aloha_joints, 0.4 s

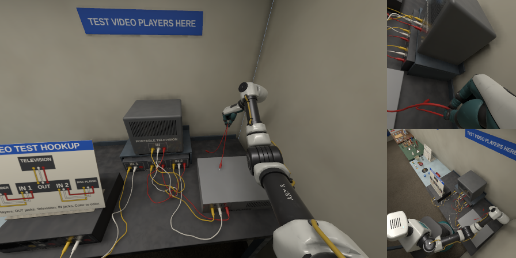R joints 66 33 60 48 -102 -51, 598 -452 297, 4 -7 -100, 74 67 -1, 0, tips 15 44 125, 17 50 125, 7 45 63, -10 43 56, -22 42 51. Torso joints 367. Base. Head -21 32. Camera 88 -38 688, 77 -31 -56, -37 -93 1
[1.145, 0.579, 1.044, 0.830, -1.782, -0.888, 0.00, 0.015, 0.044, 0.125, 0.017, 0.050, 0.125, 0.007, 0.045, 0.063, -0.010, 0.043, 0.056, -0.022, 0.042, 0.051, 0.367, 0.000, 0.000, 0.000, -0.374, 0.565]

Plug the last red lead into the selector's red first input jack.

[1.168, 0.581, 1.075, 0.842, -1.798, -0.863, 0.00, 0.017, 0.064, 0.117, 0.021, 0.032, 0.117, 0.007, 0.045, 0.063, -0.011, 0.044, 0.056, -0.021, 0.042, 0.051, 0.367, 0.000, 0.000, 0.000, -0.374, 0.565]
